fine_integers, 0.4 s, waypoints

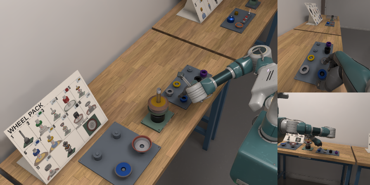R 501 -301 87, 54 -3 -84, -8 -100 -1, 36, tips 15 12 124, 15 83 126, 6 43 74, -10 40 66, -21 39 59. Base. Camera 32 709 1244, 41 -55 -73, -81 -58 -2
50064,-30147,8722,30039,-1226,8773,3590,1503,1224,12443,1515,8318,12552,606,4310,7414,-1016,4029,6587,-2119,3898,5910,0,0,0

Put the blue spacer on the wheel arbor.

50226,-31752,7122,29602,-2057,9006,3501,1511,1274,12445,1509,8135,12554,603,4403,7407,-1025,4069,6570,-2090,3887,5845,-1,0,-3
